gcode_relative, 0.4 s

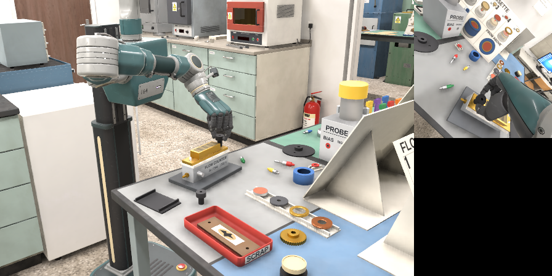R 450 -66 112, 0 0 -100, 100 -10 0, 12, tips 15 29 124, 16 66 125, 6 45 63, -10 42 57, -22 42 51. Base. Camera 1084 -1032 524, -54 77 -34, 82 57 -2

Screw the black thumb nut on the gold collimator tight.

G91 G1 X0.0 Y0.0 Z0.0 A0.0 B0.0 C0.0 S12.3
M100 (thumb) -15.9 0.5 0.6
M100 (index) 13.7 -0.6 0.5
M100 (middle) 0.0 -0.6 2.0
M100 (ring) 0.1 -0.5 2.0
M100 (little) 0.9 -0.7 2.0
